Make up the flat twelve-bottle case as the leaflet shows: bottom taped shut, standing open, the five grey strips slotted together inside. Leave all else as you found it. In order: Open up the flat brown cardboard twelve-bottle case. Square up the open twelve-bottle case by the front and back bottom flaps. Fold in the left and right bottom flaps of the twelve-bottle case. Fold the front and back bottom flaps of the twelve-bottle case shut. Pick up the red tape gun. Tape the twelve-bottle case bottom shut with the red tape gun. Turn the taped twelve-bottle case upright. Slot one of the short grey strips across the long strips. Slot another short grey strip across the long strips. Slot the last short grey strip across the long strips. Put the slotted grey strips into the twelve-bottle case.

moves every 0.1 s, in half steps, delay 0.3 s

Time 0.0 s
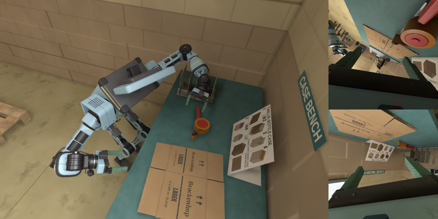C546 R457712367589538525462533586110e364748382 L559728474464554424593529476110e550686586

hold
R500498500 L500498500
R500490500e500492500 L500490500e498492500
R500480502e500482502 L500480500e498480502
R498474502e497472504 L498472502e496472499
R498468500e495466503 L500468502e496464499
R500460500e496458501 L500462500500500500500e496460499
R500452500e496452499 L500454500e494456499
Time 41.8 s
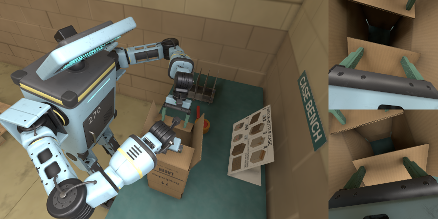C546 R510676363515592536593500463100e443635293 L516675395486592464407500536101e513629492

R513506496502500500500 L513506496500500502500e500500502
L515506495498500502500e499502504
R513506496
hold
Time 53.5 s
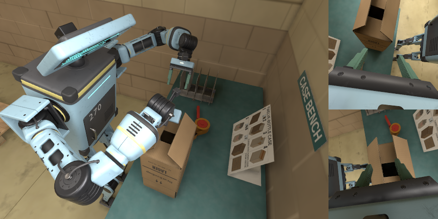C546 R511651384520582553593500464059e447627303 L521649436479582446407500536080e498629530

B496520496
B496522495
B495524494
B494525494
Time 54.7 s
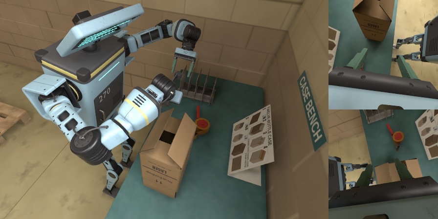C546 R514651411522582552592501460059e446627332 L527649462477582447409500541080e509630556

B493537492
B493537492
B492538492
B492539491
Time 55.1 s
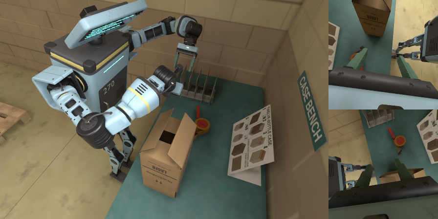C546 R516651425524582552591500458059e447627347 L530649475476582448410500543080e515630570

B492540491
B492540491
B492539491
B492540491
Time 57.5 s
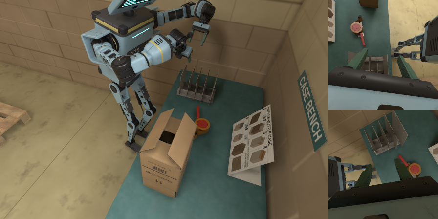C546 R537651504531582548583501445059e457627438 L558649552468582452417500556080e557630648

R500500498 B496518496
B497516497
B497514497
B498512497
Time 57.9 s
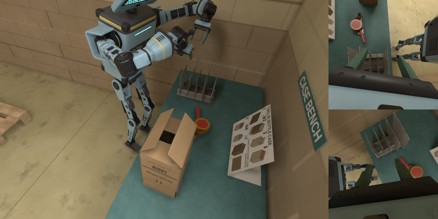C546 R540651511532582547582501443059e459627447 L562649559467582453418500557080e562630655

B498510498
B498507499
B499505499
B499503499
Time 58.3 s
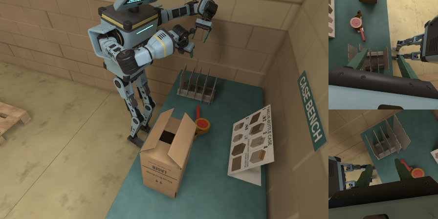C546 R542651516532582547582501443059e460627453 L564649564467582453418500558080e565630660

hold
hold
hold
R517514487497516504500
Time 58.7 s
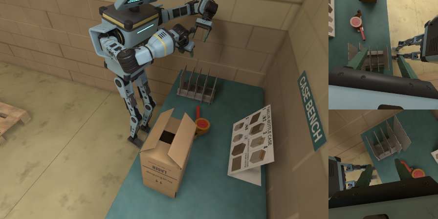C546 R542651518532582547582501442059e460627455 L565649565467582453418500558080e566630662

R536530474496532509500
R551546459494550511500
R564558443492566511500
R566558436492574509500e523488517
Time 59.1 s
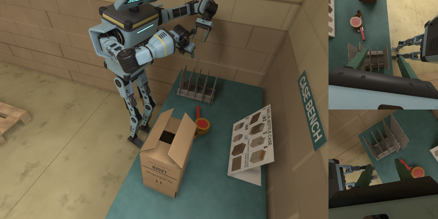C546 R545653516534583543577501436059e461627456 L564649565467582453418500558080e566630662

R564554435495574507500e526488522
R557548440501574506500
R549544447509574506500
R540544455517572507500
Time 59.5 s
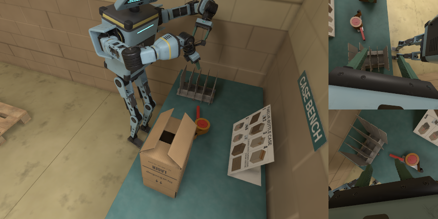C546 R558665503543588520537503407059e465626459 L564649565467582453418500558080e566630662

R532540461522570511500
R522540470528568514500e527514520
R514544478532566514500
R507546485533564519500
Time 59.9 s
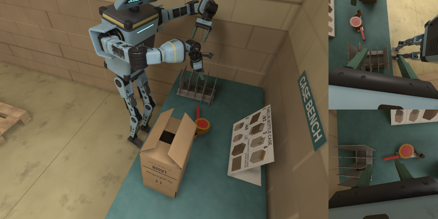C546 R568675492543590503482512402059e472627463 L564649565467582453418500558080e566629662

R502546490535562521500
R496548497536560523500
R490554500538558526500
R487556506537556528500
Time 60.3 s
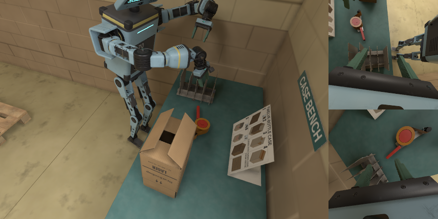C546 R571686488532595508431529434059e478634469 L564649565467582453418500558080e566630662

R484556509537556532500e517534520
R479558514536554536500e516534522
R477556516534550535500
R481546515527540530500
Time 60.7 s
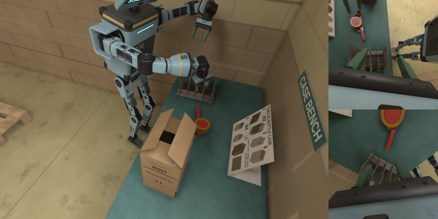C546 R569697488519596522407525473059e481641471 L564649565467582453418500558080e566630662

R486532511518530522500
R491516506510516512500
R496506501
hold
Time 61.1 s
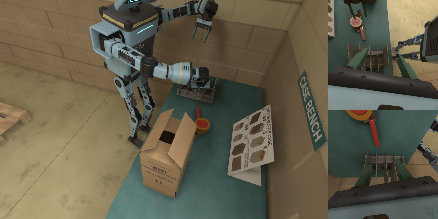C546 R564708491507592540401503510059e484649476 L564649565467582453418500558080e566630662

hold
R500502500 L500502500
R500514500e501520494 L502512498502500502500e507524493
R498532502502500502500e500548482 L503528496e517552487
R498550502504500503500e498574467 L505544497502500502500e525574487
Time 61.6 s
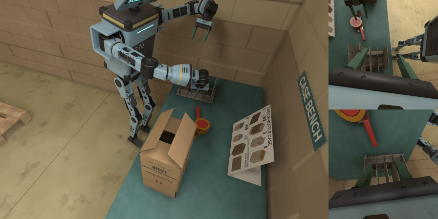C546 R563709492506591542401500515059e484650476 L564649565467582453418500558080e566630662

R500550500e497582463 L502548498e525582489
R502548500500500500500e498582471 L500550500500500500500e520582490
R502540500e501572476 L498542502e518572489
R500538500e500570478 L498540502e516568489
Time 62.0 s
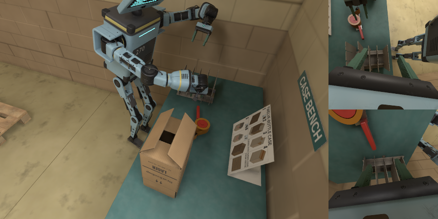C546 R563718492504590543401497515059e484660473 L565657565465582454418498558080e570640660

R500534498e500566480 L500536500e514564491
R500536498e501564484 L500536500e514562489
R502534498e500564488 L498536500e513562488
R500534500498500498500e502564490 L498536500e513560488
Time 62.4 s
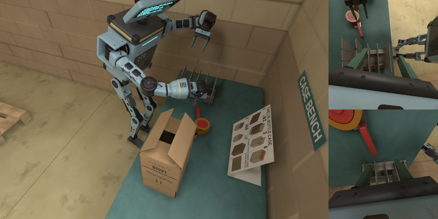C546 R563728492504590543401497515059e484678467 L565668565465582454419498558080e574657658

R500534500e502560492 L500534500498500498500e510558490
R502534500e503558496 L498536500e508558489
R502536500e504558499 L498538500e509558487
R502534500e504558501 L500538502e509558487
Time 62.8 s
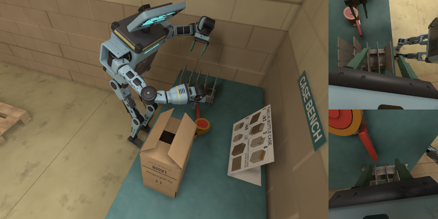C546 R563736492505590542401499515059e484692464 L565676565466582454419498558080e576670656

R502534498e504560503 L500536502e509558487
R500532500498500498500e504560503 L498532500e509558484
R500522500e503554505 L498522500498500500500e510550480
R500510498e504536509 L498512500e507534483
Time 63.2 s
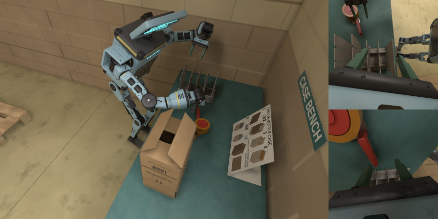C546 R563744492505590542401499515059e484705464 L565684565466582453418499558080e578683653

R500502500e504516509 L500504500500500498500e504516489
hold
L500502500
R500504500
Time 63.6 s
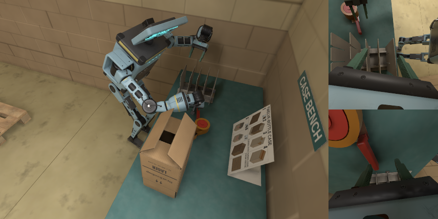C546 R564747492506591542401500515059e485716465 L564688565467582453418500558080e580694649

hold
R505504497
R514510493
R527518489500498500500
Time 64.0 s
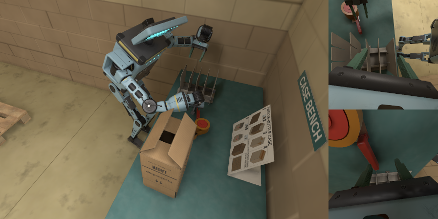C546 R563748492506591542401500515059e485717465 L564688565467582453418500558080e580694649

R538526483
R536532483
R525538487
R516540493
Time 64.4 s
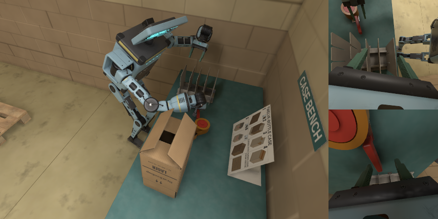C546 R568750490505591542401500514059e488715467 L564688565467582453418500558080e580694649

R507542497
R502538498
R500530500
R500518500
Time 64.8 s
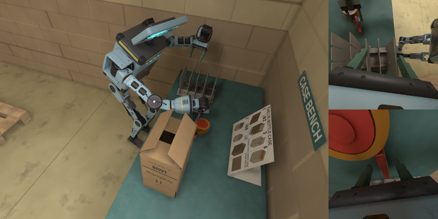C546 R573759488505591542401500514059e493713472 L564688565467582453418500558080e580694649

R500510500
R500502500
hold
hold
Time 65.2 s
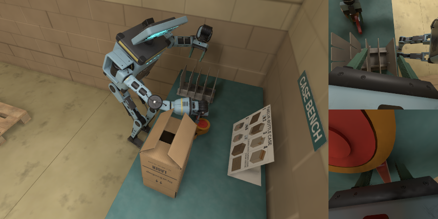C546 R573764487506591542401500514059e493715474 L564688565467582453418500558080e580694649

R500500500500498500460
R500500500500498500460
R500500500500500500460
R500502500500500500460
R500502500500500500470
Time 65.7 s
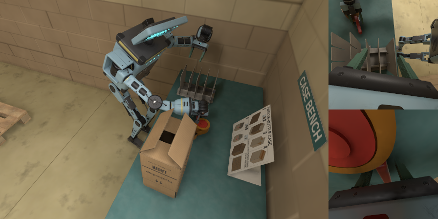C546 R573764487505591542401500513059e493715474 L564688565467582453418500558080e580694649

hold
hold
hold
R500472500
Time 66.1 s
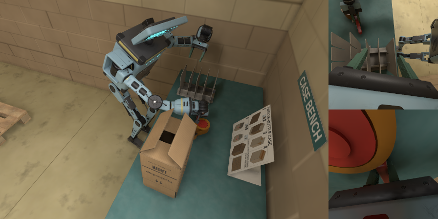C546 R573764487506591542401500513022e493715474 L564688565467582453418500558080e580694649

R500442500
R502420498
R500414498
R504402493493492495500
R509394485487480485500e510444482
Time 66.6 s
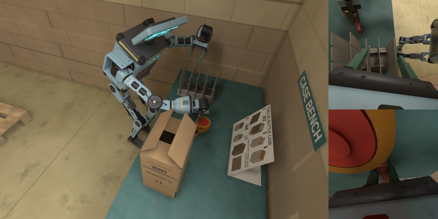C546 R573756487505590543401500513022e493714473 L565688565467582453418500558080e580694649

R520390469475462473500e508430479
R529394455465446462500
R530404453461440462500
R525412456460442466500
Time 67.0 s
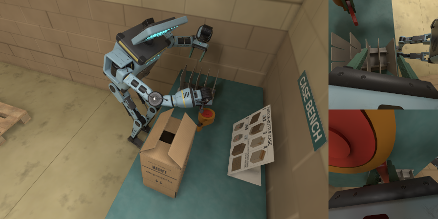C546 R574735485508592538400508502022e495705469 L565688565467582453418500558080e580694649

R520414459459444469500
R520410461457444471500
R516408460454446475500
R514406462453446479500
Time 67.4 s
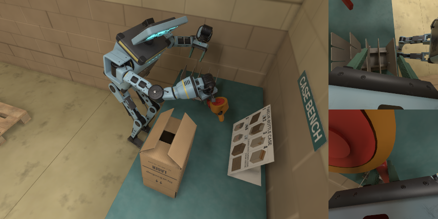C546 R580714475522596517416527454022e496690466 L565688565467582453418500558080e580694649

R509402465451444482500
R507400467450446484500e487442491
R504396468448448486500e482440488
R500396469447450490500e481442492
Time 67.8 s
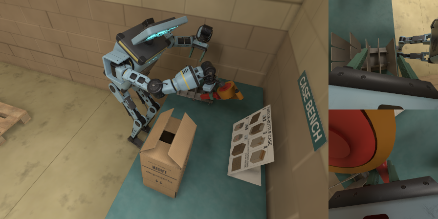C546 R584694467535594497449516416022e495678465 L565688565467582453418500558080e580694649

R495396473444452493500e481446494
R493390474444452495500e478444496
R491394476444454497500e480448496
R491400476441456501500e474456495
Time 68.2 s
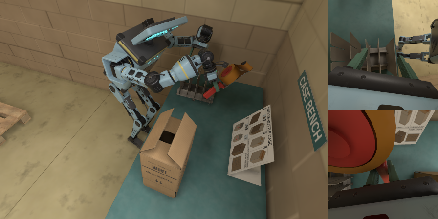C546 R584669459549583474491476403022e491662463 L565688565467582453418500558080e580694649

R488402479438458502500e474454495
R485404481438462504500e471458494
R481404484438464506500
R478402486437466510500
